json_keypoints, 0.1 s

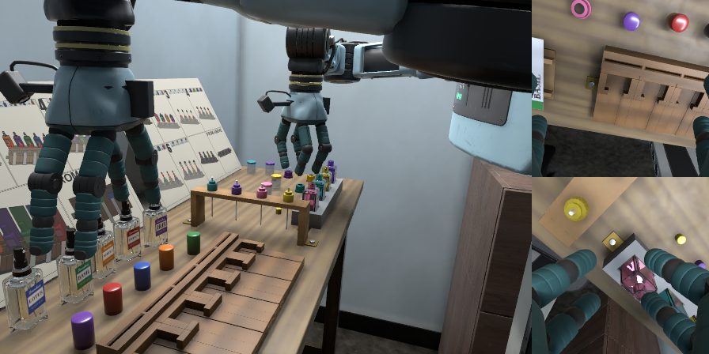R 370 -109 131, 0 0 -100, 58 -82 0, 32, tips 18 -24 131, 19 24 131, -19 24 131, -19 -24 131. L 539 285 165, 0 0 -100, 0 -100 0, 112, tips 19 66 131, 19 -66 131, -19 -66 131, -19 66 131. Base. Camera 349 613 301, 11 -96 -27, -99 -13 4
{"right": {"points": [369.8, -108.3, 250.8, 354.7, -87.5, 130.7, 384.9, -130.2, 130.9], "thumb": [18.4, -24.1, 131.3], "index": [18.6, 24.5, 131.2], "middle": [-18.6, 24.0, 131.2], "ring": [-18.6, -23.8, 130.9]}, "left": {"points": [538.7, 284.4, 284.7, 538.6, 218.7, 164.6, 538.5, 350.4, 164.8], "thumb": [18.6, 66.1, 131.0], "index": [18.6, -66.1, 131.0], "middle": [-18.6, -66.1, 131.0], "ring": [-18.6, 66.1, 131.0]}, "base": [0.0, 0.0, 0.000]}

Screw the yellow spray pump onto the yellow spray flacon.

{"right": {"points": [377.7, -82.3, 252.3, 355.4, -69.6, 132.2, 400.2, -96.2, 132.4], "thumb": [18.4, -24.5, 131.7], "index": [18.6, 23.8, 131.5], "middle": [-18.6, 24.3, 131.3], "ring": [-18.6, -23.9, 130.8]}, "left": {"points": [538.8, 284.4, 284.6, 538.6, 218.6, 164.6, 538.5, 350.3, 164.7]}, "base": [0.0, 0.1, 0.000]}
